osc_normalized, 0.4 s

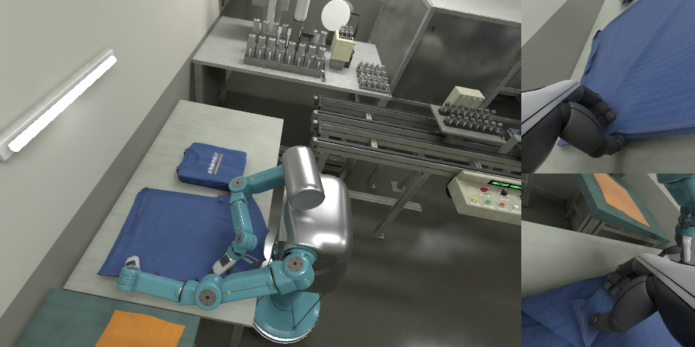R 357 184 21, 0 -1 -100, 78 62 0, 42, tips 15 18 125, 21 75 125, 4 75 125. L 694 240 16, 0 0 -100, -58 82 0, 27, tips 16 -25 124, 21 -67 125, 4 -67 125. Base. Camera 267 682 1219, 1 -69 -73, -98 -15 13

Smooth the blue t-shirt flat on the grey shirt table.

[0.000, 0.000, 0.000, 0.000, 0.000, 0.000, 0.13, 0.000, 0.000, 0.000, 0.000, 0.000, 0.000, -0.006, 0.002, 0.000, -0.003, 0.000, -0.013, 0.000, 0.000, 0.000, 0.70, 0.001, -0.024, 0.000, 0.000, 0.033, 0.001, 0.001, 0.036, 0.001, 0.000, 0.000, 0.000]
